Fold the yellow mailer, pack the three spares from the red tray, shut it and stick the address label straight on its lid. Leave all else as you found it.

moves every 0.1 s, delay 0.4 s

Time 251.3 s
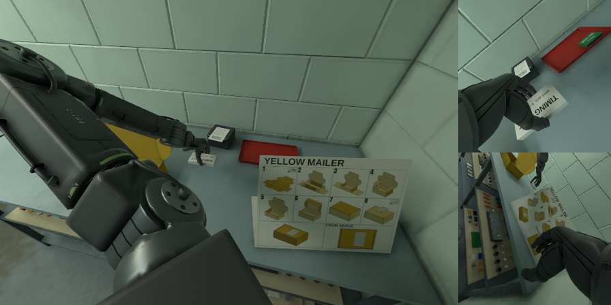C541 R596602236511597523454485588043t512512604i518567605m503567605r489568602l477570592e588568135 L467616367514599497472501404046t513492605i517434605m503434605r490435602l477439591e416523310 E559541

L435500492500497500500
L435500497500497500500t499475496i501514498r499503500
L435500503500497500500
L435500507499497501500
L435500510499497501500
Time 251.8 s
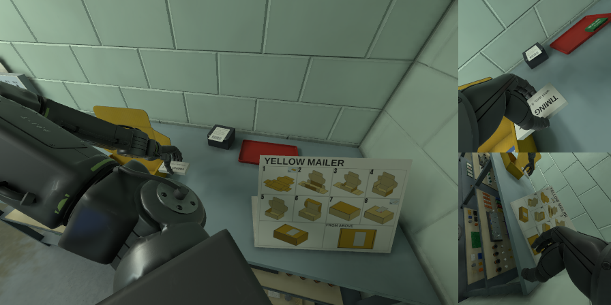C541 R596602236511597523454485588043t512512604i518567605m503567605r489568602l477570592e588568135 L443617360514599497475501403046t513492605i517434605m503434605r490435602l477439591e411518294 E559541

L436500510500497501500
L436499511500497501500
L436500510500497501500
L437501510500497501500
L440505510500497500500
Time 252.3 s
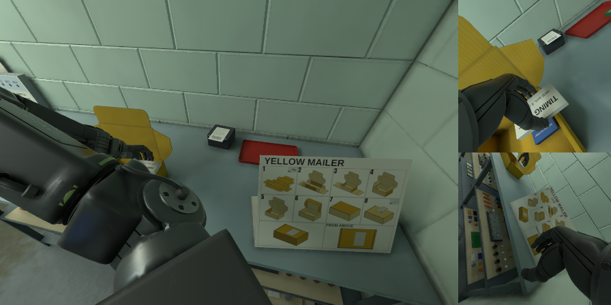C541 R596602236511597523454485588043t512512604i518567605m503567605r489568602l477570592e588568135 L415617362514599497479500402046t512492605i518434605m503434605r489434602l477439591e412517295 E559541

L453519508
L468535506501498501500
L484547503
L494552501e489545504
L499549500500499501500e491543503
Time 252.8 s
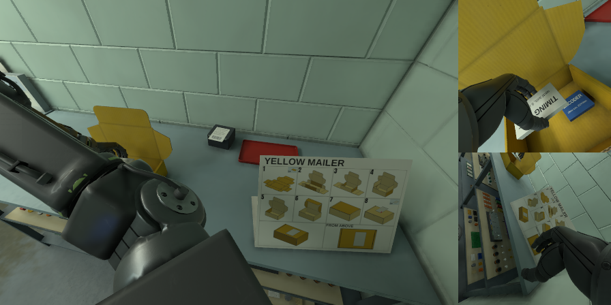C541 R596602236511597523454485588043t512512604i518567605m503567605r489568602l477570592e588568135 L389619367515599497483500401046t512492605i518434605m503434605r489434602l477439591e410527303 E559541

L501543500
L502531500
L501520500
L501510499t501475496m501508499
Lt501481498i499510499m501506499r500503499
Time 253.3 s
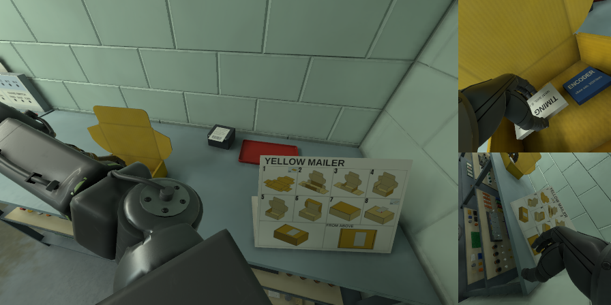C541 R596602235511597523454485588043t512512604i518567605m503567605r489568602l477570592e588568135 L384639368515599498484500401046t512492605i518434605m503434605r489434602l477439591e406545305 E559541

Lt500494500i500504500m500502500r500501500
Lt500501500i500499500m499500500r500499500
L500500500t500501500m500499500r500499500l500498500
Lt500501500i500498500m500498500r500498500l500497500
Lt500501500i500498500m500498500r500497500l500496500
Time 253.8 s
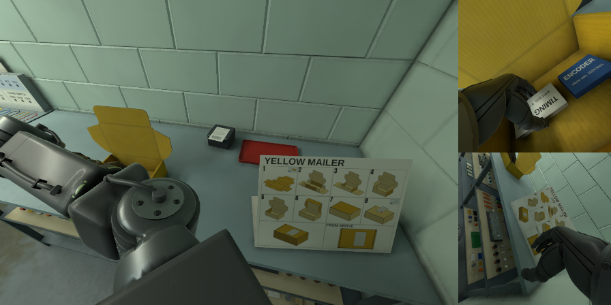C541 R596602236511597523454485588043t512512604i518567605m503567605r489568602l477570592e588568135 L385644368514599498485500401047t512493605i518433606m503433606r489434602l477439591e406550305 E559541

Lt500504500i500494500m500493500r500493500l499491500
Lt501503500r500493500l500487500
Lt501501500l500491500
Lt501499500r501498500l501497500
Lt501498500l500499500
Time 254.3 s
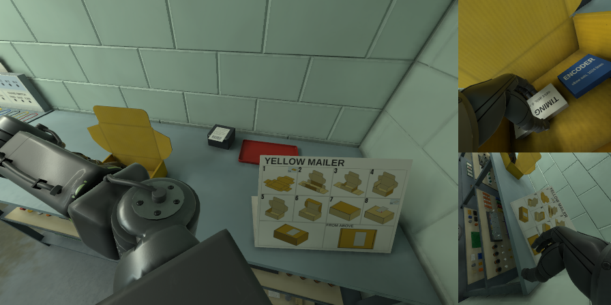C541 R596602236511597523454485588043t512512604i518567605m503567605r489568602l477570592e588568135 L385645368514599498485500401057t511497605i518428606m503428606r489428602l477431592e406550305 E559541

hold
Lt500499500
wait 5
L501499499
hold
hold
L500500499
hold
L500498499
L500490499
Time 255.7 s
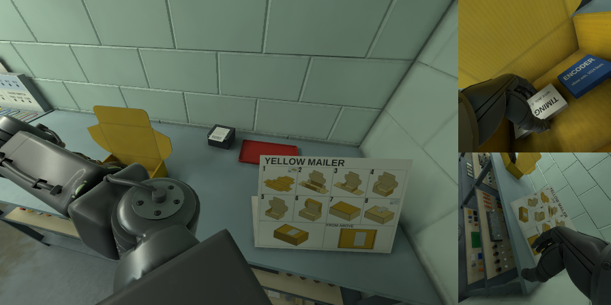C541 R596602236511597523454485588043t512512604i518567605m503567605r489568602l477570592e588568135 L385645368514599498485500401059t513496605i518426606m503425606r490425602l477424591e406550305 E559541

L500479499
L500462499
L501449499
L506440499
L513441497
L530455494
L546473491500501499500
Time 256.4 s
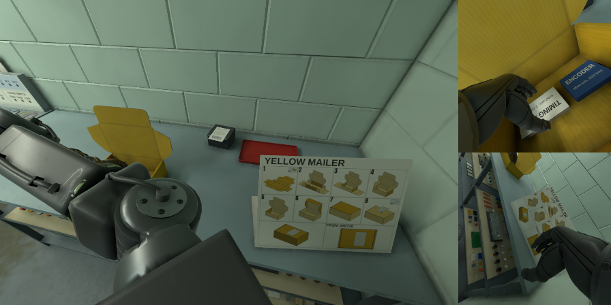C541 R596602235512597523454485588043t512512604i518567605m503567605r489568602l477570592e588568135 L385636367513599498485500401059t513496605i518426606m503425606r490425602l477424591e407540304 E559541

L559488489
L564496488
L565499488
L565499488
L565499488500501499500
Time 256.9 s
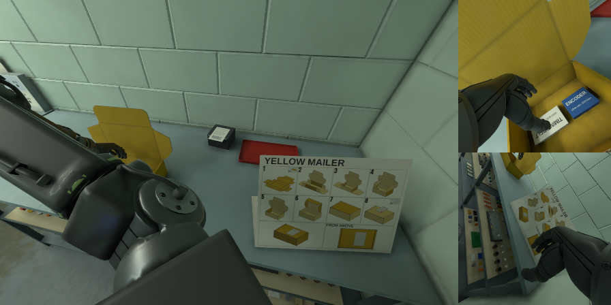C541 R596602236511597523454485588043t512512604i518567605m503567605r489568602l477570592e588568135 L398617365513599498484500401059t512496605i518426606m503425606r490425602l477424591e411521299 E559541

L565500488
L564500490
L564500493i500499500
L565499497
L565499501l500499500
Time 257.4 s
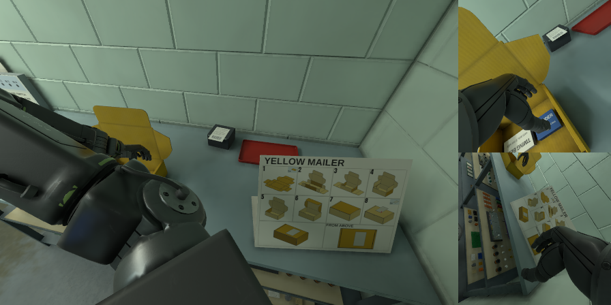C541 R596602236511597523454485588043t512512604i518567605m503567605r489568602l477570592e588568135 L423617361513599498484500401059t512496605i518426606m503425606r490425602l477424591e412516292 E559541

L564500506500501500500
L563500511t500501500i500499500r500499500e500525534
L563500516e505526542
L562499519500501499500m500499500l500499499e511527547
L561499522
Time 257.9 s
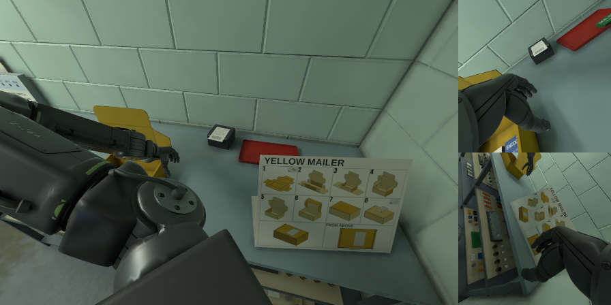C541 R596602236511597523454485588043t512512604i518567605m503567605r489568602l477570592e588568135 L452616360514599498484500401059t512496605i518425606m503425606r490425602l477423591e409523296 E559541

L560499523t500501500i500499500m500498500r500499500l500498499
L560500524
L560500524t500501500r500499500l499496499
L560499524t500501500
L560499524t500501500i500499500r500499500
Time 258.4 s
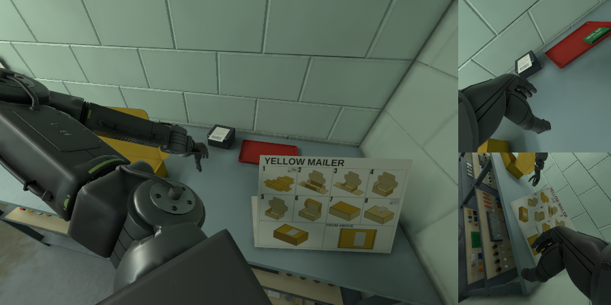C541 R596602235511597523454485588043t512512604i518567605m503567605r489568602l477570592e588568135 L479617367513599497482499402060t512497605i518424606m503424606r490424602l478425592e414534316 E559541

L560499523
L560500524t500501500i500499500m500499500r500499500l500498499
L559502524
L559504524t500501500i500499500r500499500
L559508524
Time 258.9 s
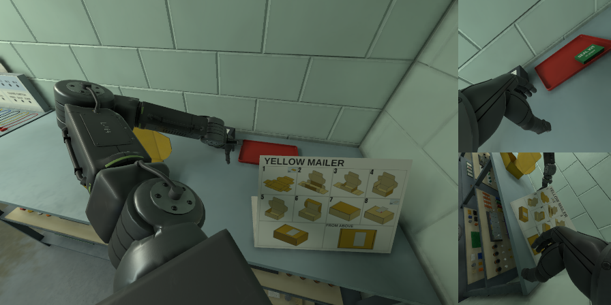C541 R596602235511597523454485588043t512512604i518567605m503567605r489568602l477570592e587568134 L505617378513599497482499402063t512498605i518423606m503423606r490422602l477422591e429547335 E559541

L558511524501501500500t500501500i500499500m500499500r500499500
L557515523
L557518523t500501500i500499500m500498500r500499500l499497499e560527510
L556520523e563524506
L555520523e563521501
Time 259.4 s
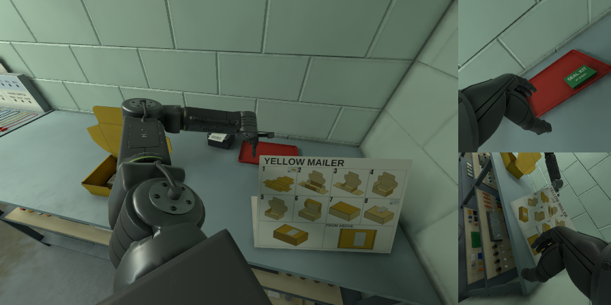C541 R596602235511597523454485588043t512512604i518567605m503567605r489568602l477570592e587568134 L531619389513599496482499402065t512500605i518422606m503422606r490421602l477422591e451562347 E559541

L548518520
L538515516
L523510510
hold
hold
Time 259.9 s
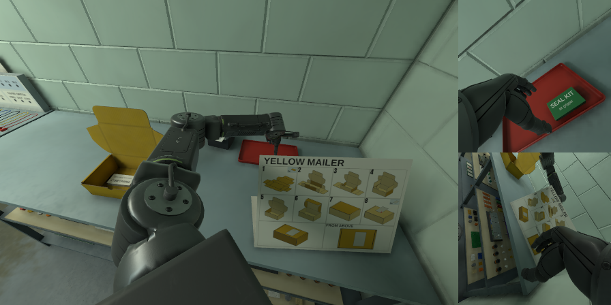C541 R596602235511597523454485588043t512512604i518567605m503567605r489568602l477570592e587568134 L555627399513599496481498402068t512501605i518421606m503420606r490420602l477419590e477573349 E559541

hold
hold
L499499500
hold
hold
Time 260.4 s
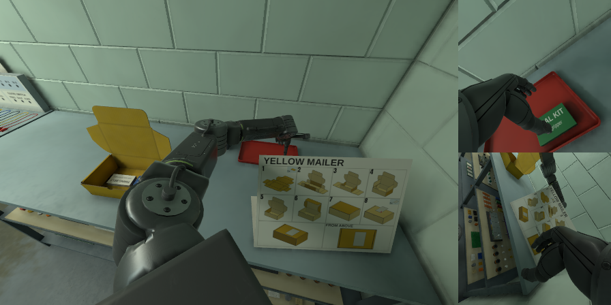C541 R595602235511597523454485588043t512512604i518567605m503567605r489568602l477570592e587568134 L563630402513599497481499402068t512501605i518421606m503420606r490420602l477419590e484575348 E559541

L498498500
hold
L499499500
hold
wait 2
L499508499
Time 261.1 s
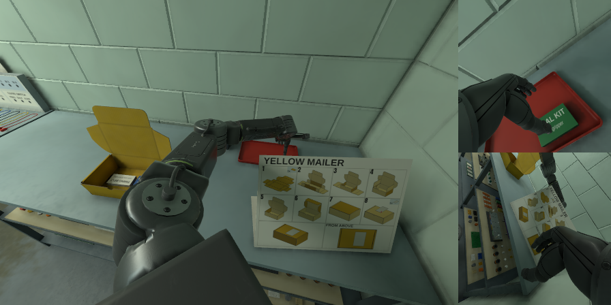C541 R595602235511597523454485588043t512512604i518567605m503567605r489568602l477570592e587568134 L563630403513599497481500402068t512501605i518421606m503420606r490420602l477419590e484575348 E559541

L499517499
L499526499
L499529499
L499524500
L499517500
L500508502
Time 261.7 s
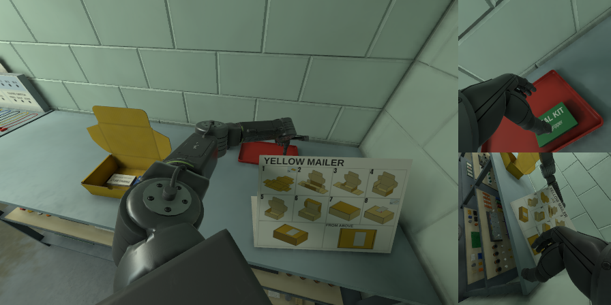C541 R595602235511597523454485588043t512512604i518567605m503567605r489568602l477570592e587568134 L563635403513599497481500402068t512501605i518421606m503420606r490420602l477419590e485577347 E559541

L500503504
L501502508
L502502510
L502501511
L501500509t500495501
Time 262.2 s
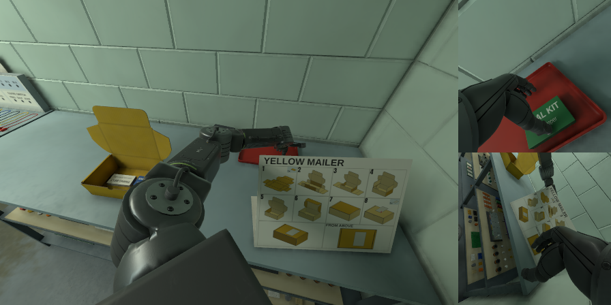C541 R596602235511597523454485588043t512512604i518567605m503567605r489568602l477570592e587568135 L563642404513599497481499402070t512503604i518421606m503420606r490420602l477419590e488580346 E559541

L500497505t501494501
L499494501t501493501
L498492493
L498491486t500499500
L497493482t499502500
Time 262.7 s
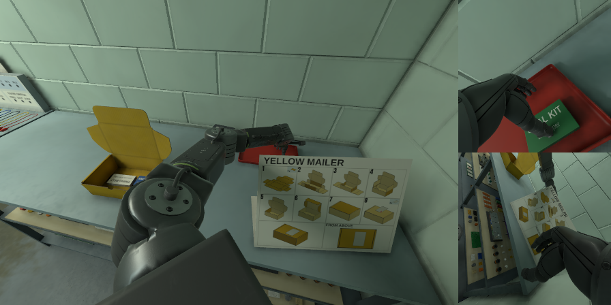C541 R596602235511597523454485588043t512512604i518567605m503567605r489568602l477570592e587568134 L564642407513599497481499402071t513504604i518421606m503420606r490420602l477419590e491580345 E559541

L497494484
L498496489
hold
hold
hold
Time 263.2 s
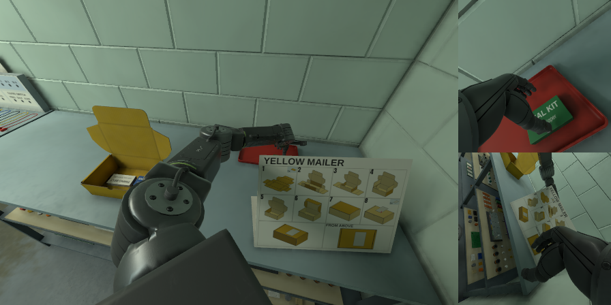C541 R595602235511597523454485588043t512512604i518567605m503567605r489568602l477570592e587568134 L564639402513599498482500402068t512501605i518421606m503420606r490420602l477419590e487579347 E559541

L500501497t500499500i499501500m501502500r500502500l500502501
L500504494500499500500i499500500m501500499r500504500l500503501
L500508494t500491501i500504501m500502500l500503501e503501499
L500512495t500497500i500503500m500503500
L500512497
L500511498t500501499
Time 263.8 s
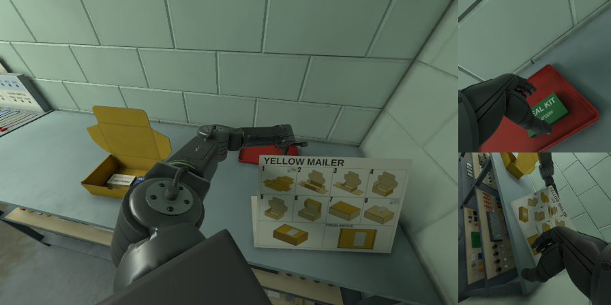C541 R595602235511597523454485588043t512512604i518567605m503567605r489568602l477570592e587568134 L564639400513599498482500402066t512500605i517421606m504421605r490423602l477422591e486579347 E559541

Lt500494500i500501500m500502500
Lt500501500i500500499m500501500
L499500499t500495500i500502500m500502500
Lt500500499i500501500m500503500r500502500l500505501
Lt500498500i500505500m500505500r500504500l500508501
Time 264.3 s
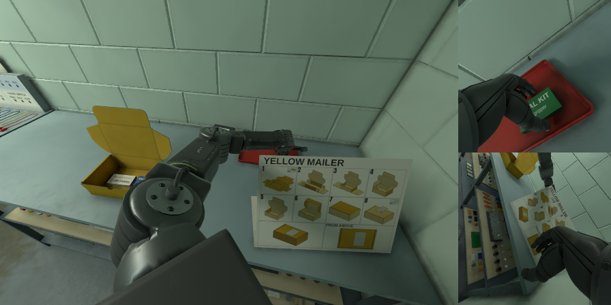C541 R595602235511597523454485588043t512512604i518567605m503567605r489568602l477570592e587568134 L564644399513599497482500402059t512495605i517424606m503424606r490424602l477423591e487580346 E559541

Lt500497500m500505500r500504500
Lt500496500i500504500m500505500r500504500l500505500
Li500505500m500505500r500505500l500505500
Lt500496500i500505500m500506500r500505500l500505500
Lt500501500i500505500m500500499r500505500l500505500
Lt500495500i500501500m500501499r500506500l500502500
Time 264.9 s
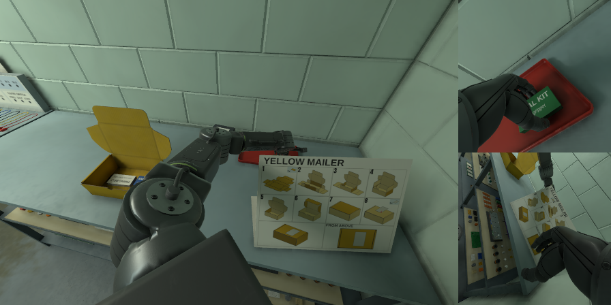C541 R595602235511597523454485588043t512512604i518567605m503567605r489568602l477570592e587568134 L564644399513599497482500402049t513492605i517430605m504430606r490428602l477431592e487581346 E559541

Lt501484498i500505499m500503499
Lt501474496i500509499m500506499r500503499l500499500
Lt501474495i500511499m500506499r500504499l501500500
Lt500475494i500513498m500509498l500502500
Li500514497
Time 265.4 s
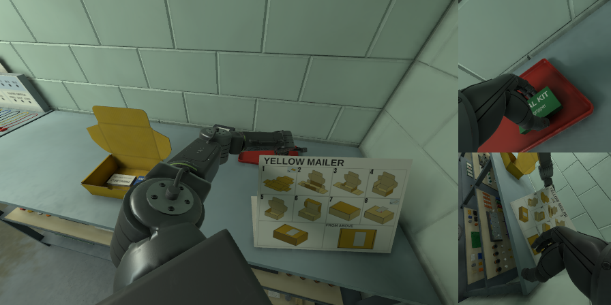C541 R595602235511597523454485588043t512512604i518567605m503567605r489568602l477570592e587568134 L564644399513599497482500402045t513490605i517433605m504433605r489435603l477436592e487581346 E559541

hold
L499497500i500513498
L499489499
L497479499
L489468495
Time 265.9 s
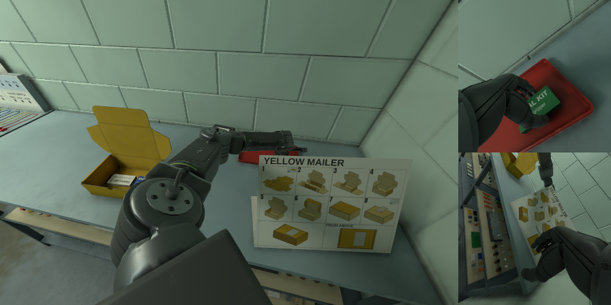C541 R595602235511597523454485588043t512512604i518567605m503567605r489568602l477570592e587568134 L564644399513599497482500402042t514489604i517434605m503434605r489435602l477437592e487580346 E559541

L477461491
L462461486t499475494l501501500
L451464481
L445468479
L442471477499500500500
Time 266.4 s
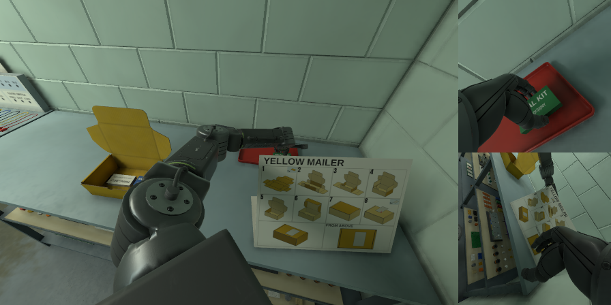C541 R595602235511597523454485588043t512512604i518567605m503567605r489568602l477570592e587568134 L562637399513599498482500402042t514489604i517434605m503434605r489435602l477437592e481577348 E559541

L441474477
L439479476
L438483476t498475494r501504499
L437488475
L436492475e449463472
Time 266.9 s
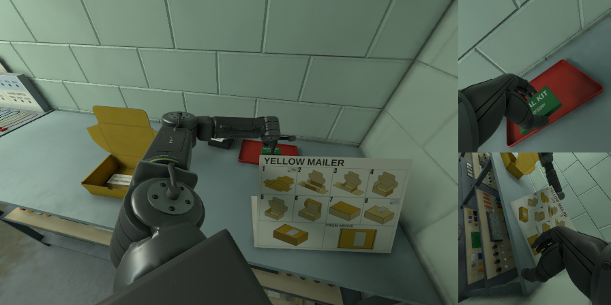C541 R596602235511597523454485588043t512512604i518567605m503567605r489568602l477570592e587568134 L541622391514599498483501402042t513489604i517434605m503434605r489435602l477437592e455566348 E559541

L436496474e451464467
L436498474
L435499474
L435500475499499500500
L435499475
